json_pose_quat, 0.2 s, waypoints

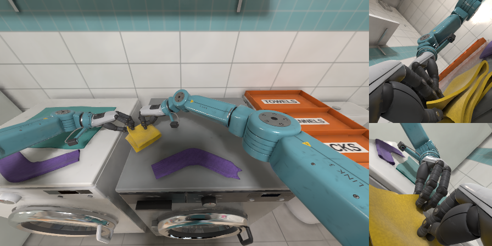R 621 176 28, 6 40 -91, 15 90 41, 0, tips 14 59 117, 21 42 123, 4 49 125. L 601 235 33, 17 -65 -74, -19 72 -67, 1, tips 15 -38 124, 21 -55 125, 4 -54 125. Base. Head 0 40. Camera 208 0 396, 76 0 -65, 0 -100 0
{"right": {"position": [0.621, 0.176, 0.028], "rotation": [0.015, 0.080, 0.975, 0.208], "gripper": 0.000, "thumb": [0.014, 0.059, 0.117], "index": [0.021, 0.042, 0.123], "middle": [0.004, 0.049, 0.125]}, "left": {"position": [0.601, 0.235, 0.033], "rotation": [0.045, -0.119, 0.926, -0.355], "gripper": 0.001, "thumb": [0.015, -0.038, 0.124], "index": [0.021, -0.055, 0.125], "middle": [0.004, -0.054, 0.125]}, "base": [0.000, 0.000, 0.000], "head": [0.000, 0.701]}

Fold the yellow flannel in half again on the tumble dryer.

{"right": {"position": [0.621, 0.176, 0.027], "thumb": [0.018, 0.072, 0.109], "index": [0.018, 0.027, 0.114], "middle": [0.005, 0.037, 0.118]}, "left": {"position": [0.603, 0.238, 0.032], "gripper": 0.010, "thumb": [0.015, -0.032, 0.124], "index": [0.021, -0.062, 0.125], "middle": [0.004, -0.062, 0.125]}, "head": [0.002, 0.701]}
